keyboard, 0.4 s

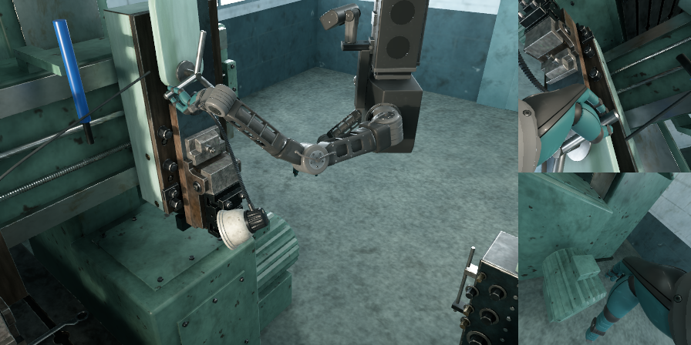R 219 1292 2115, 0 100 0, -100 0 7, 96, tips 15 -12 123, 21 106 124, 4 106 125, -13 107 122. L -300 489 1342, -74 -41 53, 17 -88 -44, 5, tips 17 -36 123, 23 -56 124, 5 -57 125, -12 -61 121. Base. Camera 2291, -2 51 86, 100 3 0

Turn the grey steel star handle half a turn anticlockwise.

L> d9 f28 w9 i12 l10 x5 index 0 1 -1
